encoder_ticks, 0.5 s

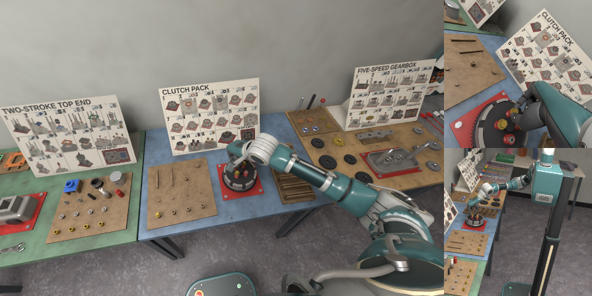R joints 26 48 -46 110 34 -59 26, 503 -142 905, 0 -2 -100, 92 39 -1, 0, tips 15 35 124, 16 57 125, 6 44 70, -10 40 62, -21 39 56. Torso joints 814. Base. Head -11 53. Camera 125 -19 1527, 59 -11 -80, -19 -98 0
2339,2590,1519,3299,2437,1379,2346,0,15,35,124,16,57,125,6,44,70,-10,40,62,-21,39,56,814,0,0,2048,1923,2651

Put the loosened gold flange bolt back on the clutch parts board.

2506,2612,1407,3107,3017,1398,1513,0,17,45,120,18,47,122,6,44,66,-10,41,58,-21,40,52,814,0,0,2048,1922,2650
